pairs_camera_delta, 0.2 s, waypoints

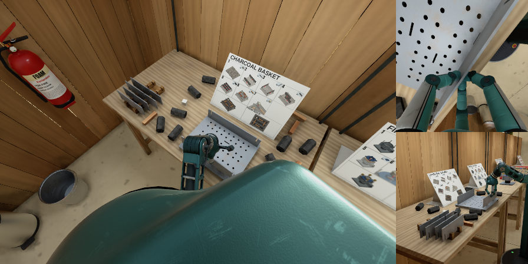R 41 112 770, 2 50 87, -62 68 -38, 0, tips 0 -11 153, 5 3 151, -6 3 151. Base. Camera 805, 0 -52 -86

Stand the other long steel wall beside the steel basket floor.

position x=+0 y=-1 z=-2 rotation rx=-0.3 ry=-0.2 rz=-0.5 grip=+23 thumb thumb_x=+0 thumb_y=+25 thumb_z=-16 index index_x=-26 index_y=-15 index_z=-22 middle middle_x=+26 middle_y=-15 middle_z=-22 | base forward=+0 left=+0 turn_left=+0.0
